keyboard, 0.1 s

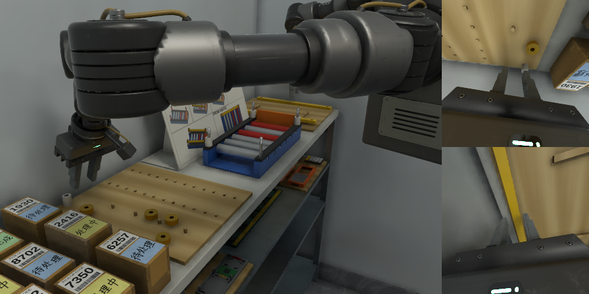R 281 367 1442, 3 100 6, -50 7 -86, 32. L -283 357 700, -32 91 26, -61 1 -79, 30. Camera 1247, 0 38 92, 100 0 0

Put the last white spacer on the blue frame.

L> a4 f1 s3 q1
